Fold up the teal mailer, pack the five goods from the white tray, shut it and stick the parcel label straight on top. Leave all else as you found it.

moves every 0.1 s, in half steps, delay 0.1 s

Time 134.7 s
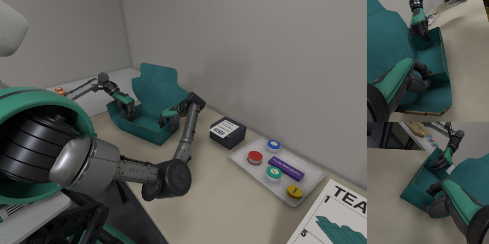C534 R480633428492599510416488553013t516536622i524563625m507563624r490541557l478540556e489604335 L426636456504597476402509520000t511456621i524449624m506443624r489457555l479459549e341608423

R499534506481500484500t500511497i499494499m500496499r500500502
R500520504490500499500t500504499i500499500m501500500r500500501l500500501
R502506503502500515500t500499500i500503501m501503501
R504500502507500519500t501499500i500503500m500504501
R504500502505500516500t500503500i500498500m499501501r500499508l501499504
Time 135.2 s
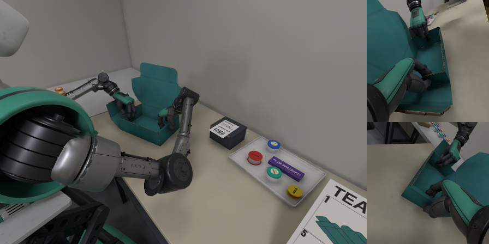C534 R480633428496600505415494553015t516533623i524563625m507563623r490542558l478540556e489604336 L426636456504597476402509520000t511456621i524449624m506443624r489457555l479459549e340608423

R504502502506500513500t502520493i498488496m499491497r500499505l501499502
R505504504507500515500t504535484i497480493m499482493r499500502l500500499
R505506504508500516500t505539478i497479491m499482491r499500497l501500497
R507504503507500515500t506539478m499484492r500501498
R505504504506500513500t506539478i498481492m499484492r500501498l501501498
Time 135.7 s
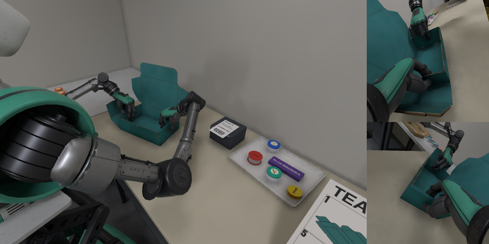C534 R480632427484598512417480552009t515536623i523559624m505559623r490542560l479539556e488606334 L426636456504597476402509520000t511456621i524449624m506443624r489457555l479459549e340608423

R503504505504500510500i497481492r500501498l500500498
Rr500501498l500500498
R501504506498502501500t505537479m502483491r500501498l500500498
R500504507494502494500
R500506507489500486500
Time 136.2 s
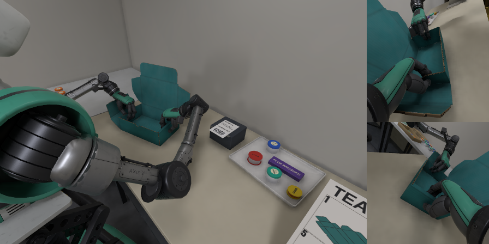C534 R480632427482597514417477551007t515537622i523560625m507560624r490544558l479540553e488606334 L426636456504597476402509520000t511456621i524449624m506443624r489457555l479459549e340608423

R500506507486500481500r500499498l500501499
R499506506485500479500
R500506504489500486500
Rl500501499
hold
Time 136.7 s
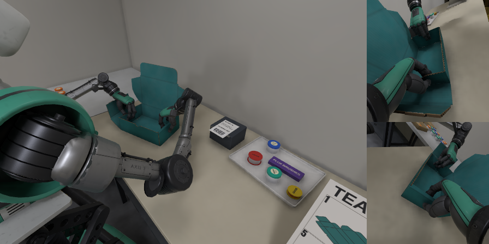C534 R480632427496600504415494553006t516538622i523559624m510559623r490543556l478541552e489604336 L426636456504597476402509520000t511456621i524449624m506443624r489457555l479459549e340608423

hold
R502506503501500502500t502520492i499491497m497491496 L499538498t505482492i497508496m499511495l500500501
R502506503502500503500t499501501i501501501m497501502r500497510l501498509 Lt501500500i500501500m500501500l500500501
R502506503504500510500t501512497i500496499m497497500r500497508l501498507 Lt500501500i500499500m500499500l500500501
R504506502507500515500t502523491i498490496m498491497r500499503l501499503 Lt500502500i500499500m500499500l500500501
R504510502508500516500t503528488i498487495m499488495r500500497l501501498 Lt500501500i500498500m500499500
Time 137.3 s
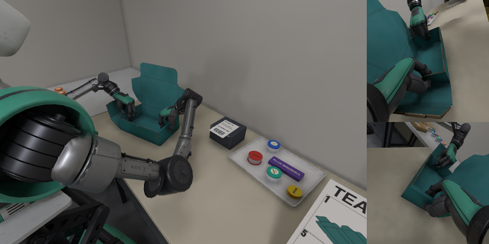C534 R480632427491599507416489553009t515536624i524560625m507560624r490540563l479539558e489605335 L426636456504597477402509520000t511458621i525447624m506441625r489457555l478459549e340608423

R507510503509500515500r500500497 L498532501t500502500i500497500m500498500l500500501
R503510505505500511500r500501497l500500498 L498516501t502511502i501489501m500491500r500500504l501501503
R500512504l500500498 L497492499t503519502i500484501m500486500r501504506l501501508
R500518504499500503500r500501497l500500498 L494454494t503515502m500490500r500502508l500499509
R501526502 L494422490i499492500m500496500r501503506l500501507
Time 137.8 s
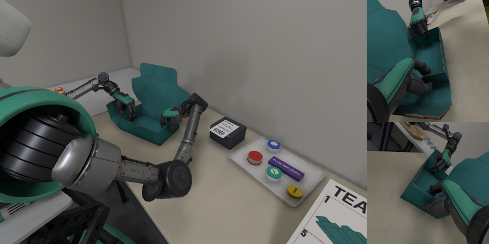C534 R480632427483598513417479552005t516538623i524559625m507559624r490542559l479540554e488606334 L426635456501597474402506520026t513473623i525434625m506430625r490459560l479461554e341607424

R502534499i497488495r500501498l500501498 L495440492t501503501i499497500r500500503l500500502
R502538499 Lr500500502l500501501
R500540500 L501502502r500500502l500500501
R498542501t502523490i499490496m498491496l500501499 Lt501500500r500500502
R500542500t501521492i499491497
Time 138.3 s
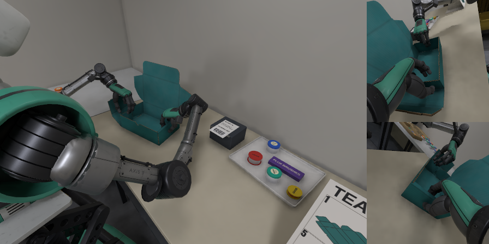C534 R480633428483598514417478551004t516539623i523558624m507558624r490545557l478541552e488606334 L425624454500596473402506520034t514478624i524429625m506428625r490460565l478461559e340605426

R500542500t501515495i499493498m499494498 L503504505
Rt500505498i499498499m501498499
Rt500499500i499500500m501500500r500500501l500499501
R500544500494502501500i500501500m501501500r500500501
R502542499492502498500i500501500r500500501
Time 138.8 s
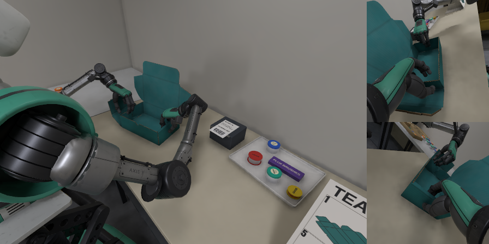C534 R480633428484598515417478551008t517536624i523559625m507558624r490545556l478541551e488606334 L424624454500596473402506520034t515478624i524429625m506428625r490460566l478461559e340605426

R505544497488502496500t500501500i500501500m500501500
R507544496484500493500t500500499i500503500m500503500
R507544493482502490500t499498499i500505500m500505500
R507544493481502488500t499499499i500503500m500503500
R509546492479502489500t499495500i500503500m500503500r500499503l501500502
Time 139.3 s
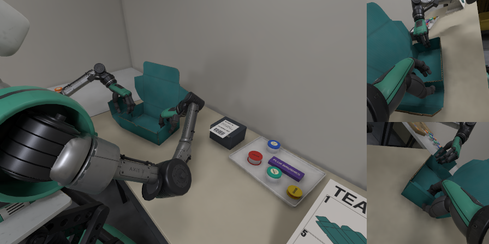C534 R481634428493599511415488552015t516534623i523564625m507563624r490544555l478541552e489605334 L424624454500596473402506520034t515478624i524429625m506428625r490460566l478461559e340605426

R507546493479500489500t499494501m499503500r500498509l500500503
R507546493480500491500i500502501m499503501l500500504
R505534497484500493500t499494501i500503501m499504501r499498511
R502510496490502499500t500495501i501505501m500504501r499498516l501498504
R497474502500502504500i501503500r500499508
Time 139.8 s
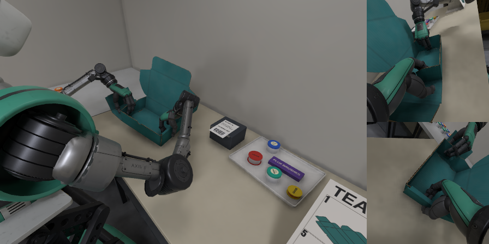C534 R482639427504600500415503553029t515524624i523568626m506568625r490541564l478541556e489604336 L425625454500596472402506520034t515477624i524429625m506428625r490460566l478461559e341605426

R492462503503500505500t500497500i500504500m500504500l501499503
R492464505503500505500i500502499r500500499
R493480504r500499498
Rt499501499r500499497
R500500500r500500498
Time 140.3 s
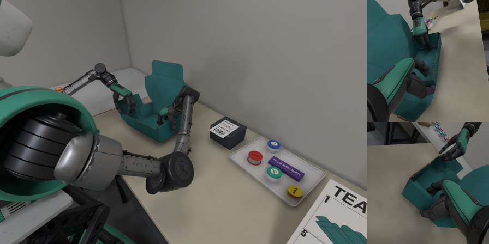C534 R480632428500600502415499553040t516518625i524573625m506572625r490540569l479539560e489603337 L425625454500596473402506520034t515477624i524429625m506428625r490460566l478461559e340605426

Rt498503499r500500497
Rt499507499i500499500m500498499
Rt500514498i499495499m500495498r500500497l500500498
R499500498t501522496i499491499m500491498r500500497 L499500498
R497498495t501523495i499491499m500492498r500500497l501500497 L498498497
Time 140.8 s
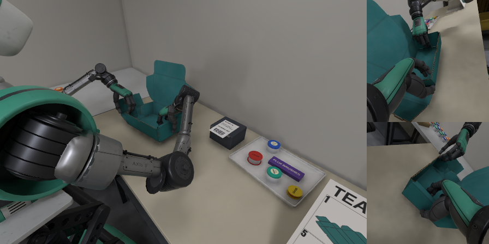C534 R480632428500600501415499553035t516520624i523571625m506569624r490541566l478539559e489603337 L425625454500596473402506520034t515477624i524429625m506428625r490460566l478461559e340605426

Rt500518496r500500497
R498498497t499512497i500497499m500499500r500500497l501501498 L498500497
Rt499508499i500499500m500501501r500500497l501500498 Li500500501
Rt499506499i500500499m500502501r500500497l500500498
Rt498503499i500501500m500503501l500500498
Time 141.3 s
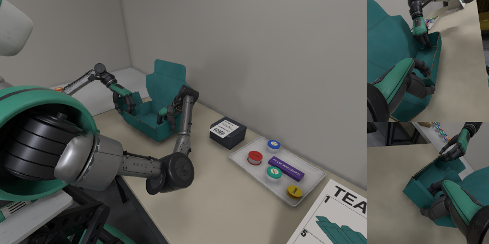C534 R480632427500600501415500553030t516523624i524570625m507566624r490542563l479540555e489603337 L425624454500596473402506520034t515477624i524428625m506428625r490460566l478461559e340605426

R498504501t498503499r500500497 L504496500
R498512501t498502500i500501501m500502501r500499498l500501500 L514488500
R500520500r500499500l500500501 L522480501
R502522499m500501500l500500502 L523478500
R500522500r500499502l501499502 L523480500
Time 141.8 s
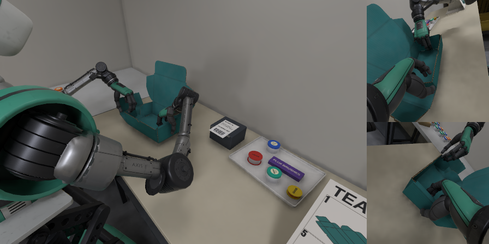C534 R480634427500600501415499553035t515521625i524572626m507569625r490542561l478540555e489604336 L428622454500596472402506520034t515477624i524429626m506428625r490460566l478461559e344604427

R500520500t500502500m500501500l501499502 L522480501
R499514498r500499502 L516486499
R499508498l500500502
Rt500502499
Rr500499501 L500500500
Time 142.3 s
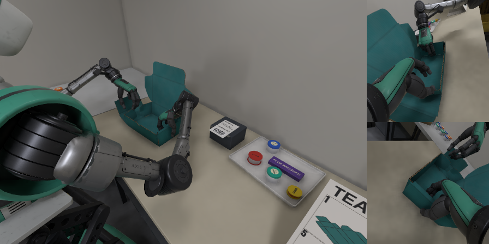C534 R480637427500600502415499553035t515521625i524572626m507570625r490541563l479539557e488605336 L432618454500596472402506520034t515477624i524429626m506428625r490460566l478461559e347602428

Lt500501500i500499499
Rt500502500r500500501 L517506497506506499500t500505500i500496499m500496500
L543518490515516498500i500496500
Rr500500501 L558536488522522498500
L560550491526524496500
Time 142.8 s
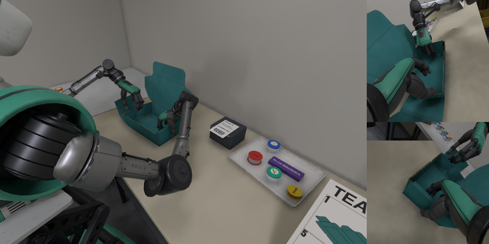C534 R480638427500600502415499553036t515520625i524572626m507570625r490541564l478539558e488605336 L439622453499598481405504530042t515482624i524425625m506425625r490460566l478461559e352602428

L555562494527524495500
L551568494527526495500
L535566495520518497500
L515558498509508499500
L503546501
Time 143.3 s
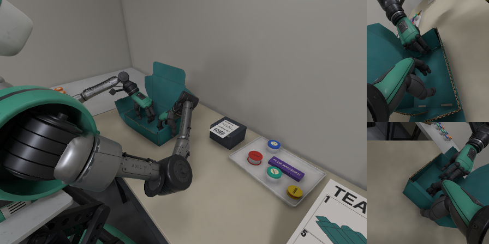C534 R480638427500600502415499553036t515520625i524572626m507570625r490541564l478539558e488605336 L449639452499600499411500547043t515482624i524424626m506424625r490460566l478461559e359603425

L500534500502500499500
L500526500
L497530499
L497534499i500498500
L497534502
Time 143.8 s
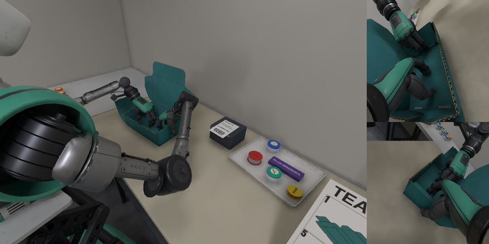C534 R479638427501600502415499553036t514520625i524572626m507570625r490541564l478539558e488604336 L450642452501600501412500547043t515484624i524426625m506424625r490460566l478461559e359604424

Lt499498501
Li499497501
Lt500495500i499500500m500501500
R504500502499506503500t501502500 Lt500490499i499503500m500504499r500499498l501500498
R506494501504518507500 Lt500486498i499505500m500506499r500500497
R506488499506526510500 Lt500487498r500500497l501500497
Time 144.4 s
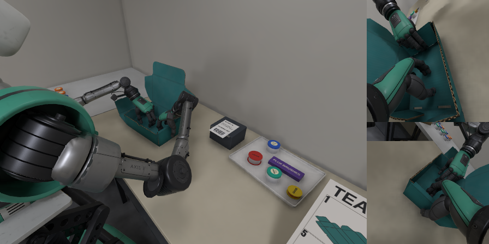C534 R479637427499600502417498555036t514520625i524572626m507570625r490541565l478539558e488605335 L450642452500600501412499547042t515483624i524426625m506427624r490460565l479461558e360604425

R506484499506528510500 Lt500488499i499505500m500502500r500500497
R509486499509522511500t501514497i499495498m499495498 Lt500492499i499503500m500499500r500500497l500500498
R512490497509512511500t503530491i499487496m499488495r500500498l501500498 Lt500494500i499502500m500497501r500500497l500500498
R512494497509504511500t505544482i498480494m499481492r500500497 Lt500496500l500499498
R511496498509502511500t505545480i498484495r500500497l501501497 Lt500497500i499501500m500498501r500499499
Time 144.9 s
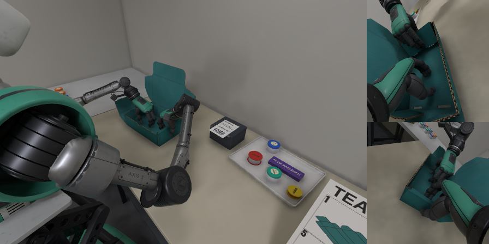C534 R479634426492599509427488567025t515523624i523563623m506562622r489544567l479539557e488608328 L449642453500600500412500547039t515481624i524425625m506428624r490460560l479460555e360604425

R510496501509504511500t506546478i499488496m500489496r500499496 Lt500498500m500498500l500499500
R510496501509504511500t506546478m500490497r500499496l500500498 Lt500499500r500499501l500500502
R510498501i499489496r500498495l500500498 Li500500501r499500502
R508500502505504509500r500498495l500500498 Lt500499501r499500503l500501502
R508506502m499490495r501498494l500501498 Lt500498501
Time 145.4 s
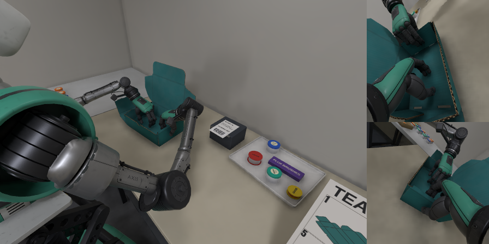C534 R480634426488598514427482566018t515526624i523559623m506558622r489548566l479540554e487609327 L450642452500600500412500547041t515481623i524425625m506426625r490459561l478460556e360604425

R507512503l500501498 L496534500t500497500i499501500
R507516503t506544478 Lt500498500i499500500r500500499
R507522503t505544479r500497495l500501499
R507524503l500501499 Lr501500500
Ri498488495m500488494 Lt501497500i500501500m500501500
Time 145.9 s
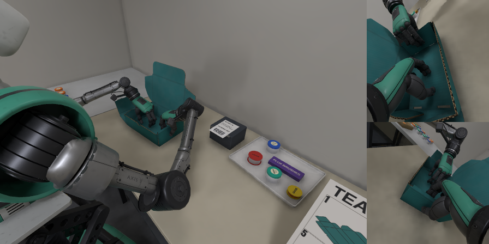C534 R480634426487598514427481566017t515526624i523558623m506558622r489550565l479541552e487609327 L449642452501600501412500547041t515481624i524425625m506426625r490459562l478460556e360604424

Lr500500499l501500499
hold
Rt505542481i499489496m499489495r501497497
R508522502t502521494i500495498m499495498r500499499
R507522500t500499500i500501500m499500500r499500500
R507522500m500501500r500499500
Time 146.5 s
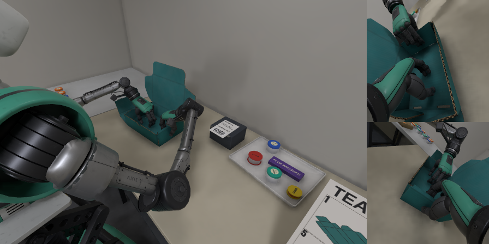C534 R480634426488598514427481566017t515526624i523559623m506558622r488550565l479542551e487609327 L449642452501600501412500547040t515481623i524425625m506427625r490460561l479460555e360604424

Ri500504501m500504502r501497500l500499502
R509520499t502523495i500499501m500498501r502490500l500497507 Lt500498501
R511518498t504540486i499490497m499489496r501492499l500498505
R512518497t506550476i498483493m499482491r501494497l500500501
Rr501496496l500501498 Lm500499500r500500501
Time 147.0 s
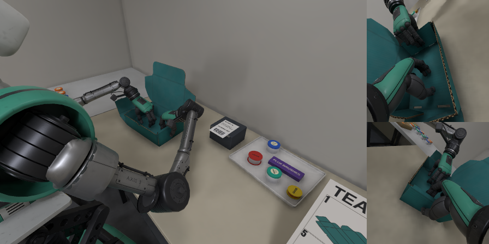C534 R480635426488598516427480566019t515525625i522558623m506558623r489549566l479539555e487609326 L449642452500600501411500547040t515480624i524424625m506427625r490460561l479460555e360604425

R512516497i499487495m499487493 Ll500500501
R511512495i499489495r501496496l500501498 Lt500500501i500501500
R511508495t505547477 Lr500500501l500500501
R512500497i498488495l500501498 Lr500500501l500500501
R511494498r500496496 Lt501502501r500500501
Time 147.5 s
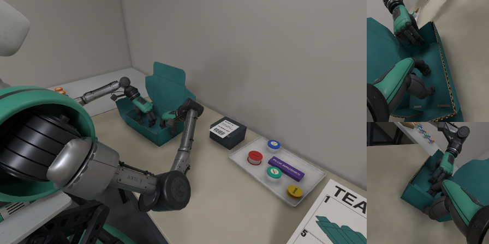C534 R481635425489598514427482566015t515527624i522557623m507556622r489550565l478541552e488609326 L450642452500600501412500547039t514479624i524423625m506426625r490460563l479461556e360604425

R512488500 Lm500499501r500500501
R512488500 Lr500500501l501500501
R510488501
Lr500500501
R507488503t506546477
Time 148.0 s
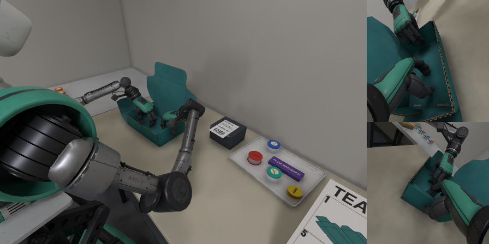C534 R481635425487598513427482566015t516527624i522557623m507556623r488550566l478542551e488609326 L450642452500600501412500547038t514477624i524423625m506425625r490460564l479461558e360604425

Rt505546478r501497497
R506488501502506503500t502523493i499494498m499494497r500499499
R506490499499510498500t500499500i500501500m500501500r500500499
R508490497498510497500r500500499
R510490494495506496500t500501500i501504501m500502501r500497500l500499502
R512494493t501524494i500496499m498493498r501491500l501498508
